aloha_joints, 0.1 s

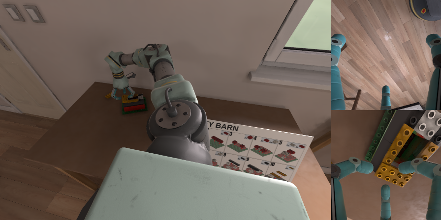R joints 73 74 -91 62 -111 86 28, 422 -647 835, 0 0 -100, -41 91 0, 48, tips 0 -32 132, 28 16 132, -28 16 132. L joints 110 39 66 113 -70 -115 -28, 51 606 1086, 0 0 -100, 0 -100 0, 142, tips 0 82 147, 71 -41 147, -71 -41 147. Torso joints 368. Base. Head -78 47. Camera 41 -78 1402, 14 -66 -73, -98 -21 0
[1.917, 0.677, 1.157, 1.972, -1.227, -2.007, -0.480, 1.00, 0.000, 0.082, 0.147, 0.071, -0.041, 0.147, -0.071, -0.041, 0.147, 1.274, 1.286, -1.582, 1.074, -1.939, 1.504, 0.489, 0.34, 0.000, -0.032, 0.132, 0.028, 0.016, 0.132, -0.028, 0.016, 0.132, 0.368, 0.000, 0.000, 0.000, -1.357, 0.824]

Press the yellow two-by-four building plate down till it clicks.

[1.917, 0.677, 1.157, 1.972, -1.227, -2.007, -0.481, 1.00, 0.000, 0.082, 0.147, 0.071, -0.041, 0.147, -0.071, -0.041, 0.147, 1.324, 1.323, -1.581, 1.152, -1.985, 1.564, 0.511, 0.34, 0.000, -0.031, 0.132, 0.028, 0.016, 0.132, -0.028, 0.016, 0.132, 0.368, 0.000, 0.000, 0.000, -1.357, 0.824]
